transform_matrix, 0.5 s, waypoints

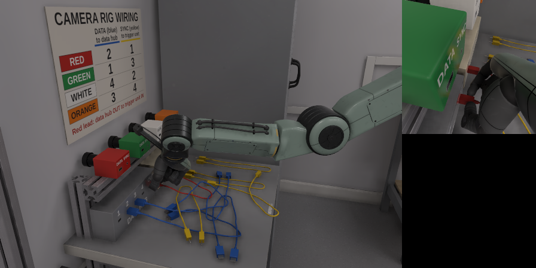R 758 370 40, 40 23 -89, 20 -97 -16, 4, tips 18 40 128, 24 71 132, 8 54 76, -13 52 68. Camera 197 963 512, 53 -77 -36, -83 -56 0
matrix: 0.894 0.200 0.402 0.758 0.113 -0.967 0.229 0.370 0.434 -0.159 -0.887 0.040; gripper: 0.004; thumb: 0.018 0.040 0.128; index: 0.024 0.071 0.132; middle: 0.008 0.054 0.076; ring: -0.013 0.052 0.068

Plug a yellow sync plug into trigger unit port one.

matrix: 0.884 0.270 0.381 0.734 0.194 -0.955 0.224 0.356 0.425 -0.124 -0.897 0.065; gripper: 0.008; thumb: 0.022 0.037 0.129; index: 0.023 0.076 0.131; middle: 0.008 0.053 0.088; ring: -0.013 0.049 0.079
